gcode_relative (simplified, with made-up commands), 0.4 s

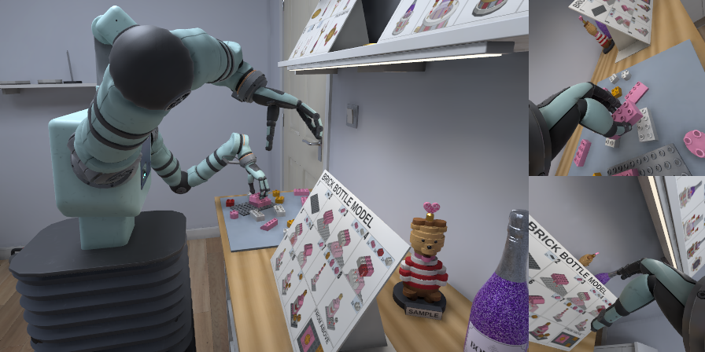R 413 -265 383, 16 -27 -95, 93 -27 23, 81, tips 13 -10 103, 18 89 104, 3 89 105. L 427 215 96, 1 -3 -100, -61 79 -3, 23, tips 13 -21 105, 18 -56 106, 3 -56 106. Base. Camera 228 -883 504, 19 94 -29, 98 -20 -2

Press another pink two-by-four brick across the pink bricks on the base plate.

T1 G91 G1 X0.0 Y0.4 Z0.1
T2 G91 G1 X24.3 Y71.2 Z-10.0 A-0.5 B-0.4 C-9.7 S18.7
